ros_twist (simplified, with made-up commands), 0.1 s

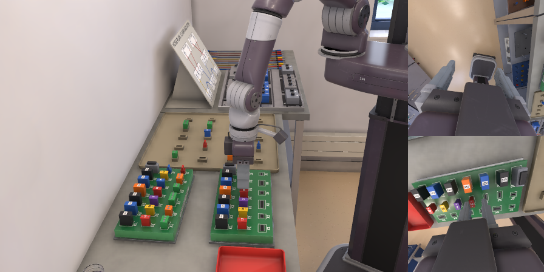R 482 -260 78, 0 0 -100, -87 -49 0, 27. L 524 196 193, 0 0 -100, 0 -100 0, 94. Base. Camera 1205 176 644, -70 -54 -46, -59 81 -4

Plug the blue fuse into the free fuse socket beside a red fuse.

right_twist: {linear: {x: -0.132, y: -0.168, z: 0.022}, angular: {x: 0.00, y: 0.00, z: 0.00}}
right_gripper: {position: 0.027}
left_twist: {linear: {x: 0.000, y: 0.000, z: 0.000}, angular: {x: 0.00, y: 0.00, z: 0.00}}
left_gripper: {position: 0.094}
cmd_vel: {linear: {x: 0.000, y: 0.000}, angular: {z: 0.00}}
